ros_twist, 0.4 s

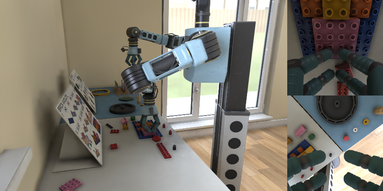R 422 -341 316, -1 0 -100, -34 -94 0, 22, tips 19 -19 109, 19 19 109, -19 20 109, -19 -20 109. L 289 20 42, -4 12 -99, -95 -33 0, 8, tips 19 12 129, 19 -12 129, -19 -8 128, -19 8 128. Base. Camera 211 1041 511, 10 -96 -27, -99 -10 -1

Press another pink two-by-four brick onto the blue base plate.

right_twist: {linear: {x: -0.003, y: 0.001, z: 0.001}, angular: {x: 0.00, y: 0.00, z: 0.00}}
right_gripper: {position: 0.022}
right_thumb: {thumb_x: 0.000, thumb_y: 0.000, thumb_z: 0.000}
right_index: {index_x: 0.000, index_y: 0.000, index_z: 0.000}
right_middle: {middle_x: 0.000, middle_y: 0.000, middle_z: 0.000}
right_ring: {ring_x: 0.000, ring_y: 0.000, ring_z: 0.000}
left_twist: {linear: {x: -0.003, y: -0.002, z: 0.032}, angular: {x: 0.00, y: 0.00, z: 0.00}}
left_gripper: {position: 0.030}
left_thumb: {thumb_x: -0.001, thumb_y: 0.041, thumb_z: 0.005}
left_index: {index_x: 0.000, index_y: -0.044, index_z: 0.007}
left_middle: {middle_x: 0.000, middle_y: -0.044, middle_z: 0.006}
left_ring: {ring_x: 0.000, ring_y: 0.046, ring_z: 0.007}
cmd_vel: {linear: {x: 0.000, y: 0.000}, angular: {z: 0.000}}
